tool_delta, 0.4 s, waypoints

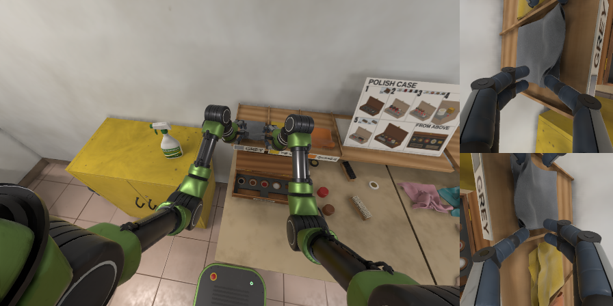R 170 637 572, -27 60 75, 10 -76 64, 20, tips 0 -19 146, 12 18 147, -12 18 147. L 58 638 599, 49 60 63, -10 76 -64, 20, tips 0 19 145, 12 -18 146, -12 -18 146. Base. Camera 1811, 0 80 59, 100 0 0

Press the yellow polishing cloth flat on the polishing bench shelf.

R480461393487503495501t500499500i500501500m500500500 L481539393513502506501t500500501i500500500m500500500
